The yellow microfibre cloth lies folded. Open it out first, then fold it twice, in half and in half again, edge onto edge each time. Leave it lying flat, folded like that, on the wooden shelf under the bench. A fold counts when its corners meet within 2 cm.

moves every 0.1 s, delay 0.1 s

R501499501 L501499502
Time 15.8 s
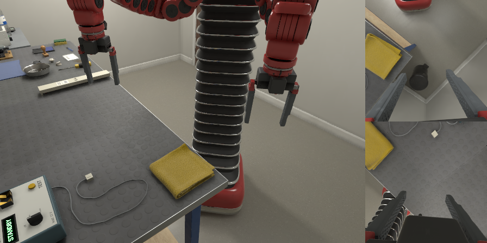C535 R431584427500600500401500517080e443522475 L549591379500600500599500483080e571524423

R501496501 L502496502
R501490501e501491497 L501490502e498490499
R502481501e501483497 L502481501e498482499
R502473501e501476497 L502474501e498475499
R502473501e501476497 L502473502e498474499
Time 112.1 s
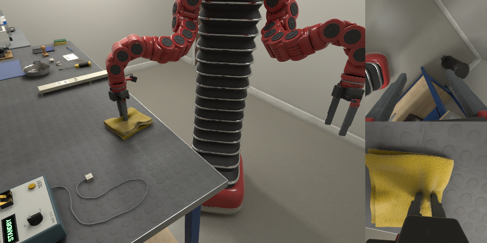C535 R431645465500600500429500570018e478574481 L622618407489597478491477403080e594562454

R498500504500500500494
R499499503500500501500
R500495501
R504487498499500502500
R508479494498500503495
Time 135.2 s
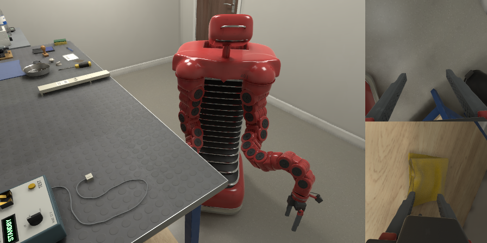C535 R429784435467584458445446436044e496727487 L622758407489597478491477403080e594702454

R495503503494519491500e499493494
R494504503494520491496e498493494
R494504503494520491500e497493494
R494504503494520491500
R494504504493520491500
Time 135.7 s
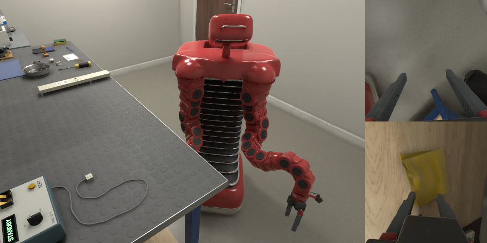C535 R427786436466585460424450458040e495725485 L622758407489597478491477403080e594702454

R494504504493520490500
R494503503493520490500
R494503503494520490496
R494504503494520491500
R494504503494520491500
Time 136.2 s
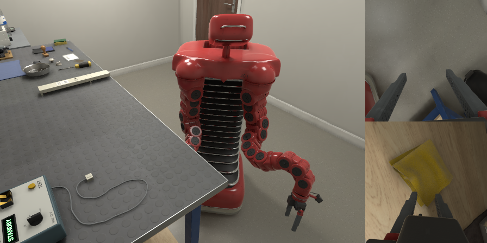C535 R425788438467586461409460489036e493724484 L622758407489597478491477403080e594702454

R494504503494520491500
R494503503493521491500
R494504504493520491500e492503501
R494504504494520491494e492503501
R494504504494520490500
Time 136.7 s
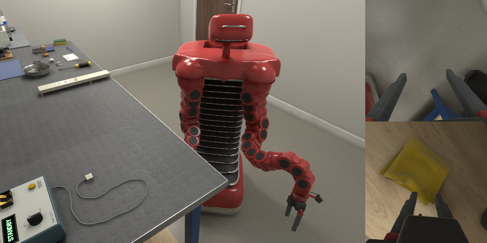C535 R422791439467587463406473521036e490723484 L622758407489597478491477403080e594702454

R495504503494520490500
R495504503493520490500
R495504503494520491500
R494504503494520491500
R495504504494519492500
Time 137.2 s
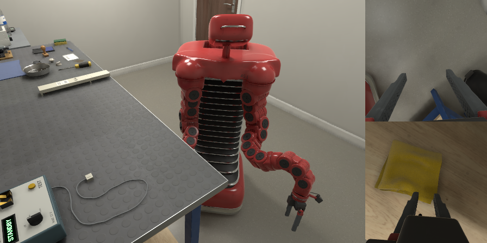C535 R420793440468588465415490551030e486724484 L622758407489597478491477403080e594702454

R496503503495515493500
R498502502496510495500
R499500501498505497500
hold
hold
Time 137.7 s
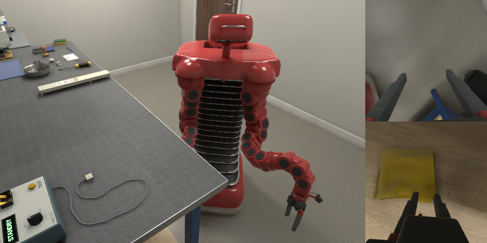C535 R418794441469589465425500566030e484724485 L622758407489597478491477403080e594702454

hold
R497508497500501500500
R494518494
R493526493
R493528494
R494524496
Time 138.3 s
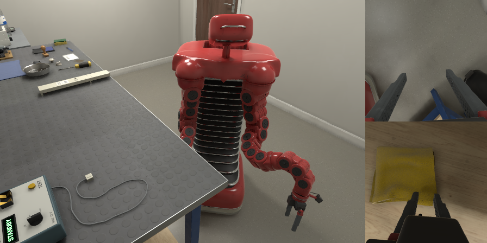C535 R417800439469589466426500567030e480726486 L622758407489597478491477403080e594702454

R498520498499500500496
R499512500
R502507499499500500492
R502502498500500500492
R503500498500500500492
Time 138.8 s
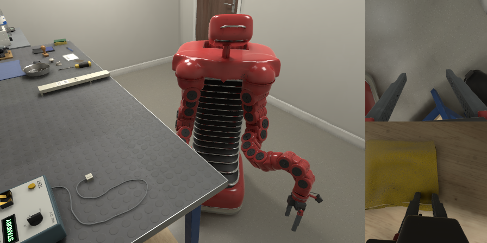C535 R416808438469588465426500567022e476730488 L622758407489597478491477403080e594702454

R503499498500500500492
R503500498500500500494
R503500497500500500496
R503500498500500500497
R503500498
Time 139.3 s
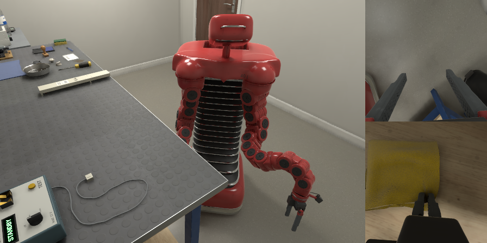C535 R417808437469588465426500567007e477730488 L622758407489597478491477403080e594702454

hold
R502499499
R502496499500499500497
R503492500
R503489501
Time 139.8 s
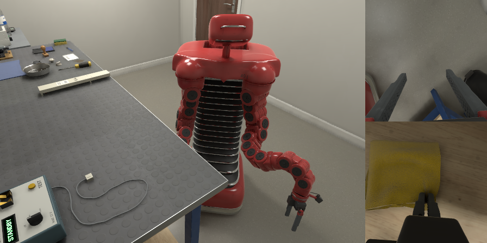C535 R417807437469588465426500567005e478730487 L622758407489597478491477403080e594702454

R503491501
R501494501
hold
hold
hold
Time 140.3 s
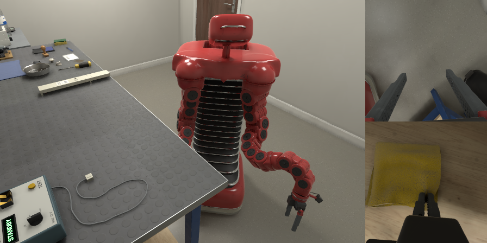C535 R418805437469588465425500566005e480729486 L622758407489597478491477403080e594702454

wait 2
R503501502
R505502504500501500510
R506503506500501500504
R504502506500501500515
R501502506
R498501505500500500511
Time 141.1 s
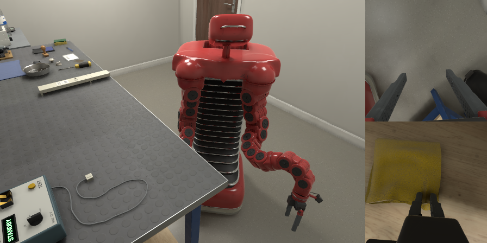C535 R420806439469588465426500567017e482730487 L622758407489597478491477403080e594702454

R497498504
R497492503e499494498
R498483501
R499475502499500500508
R504470506
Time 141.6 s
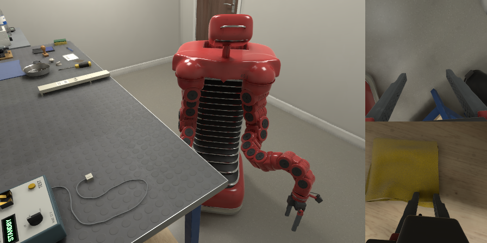C535 R419804440469588466426500567028e482729487 L622758407489597478491477403080e594702454

R509469513500500500505e521489497
R513473515e522492499
R511479514
R507487509
hold
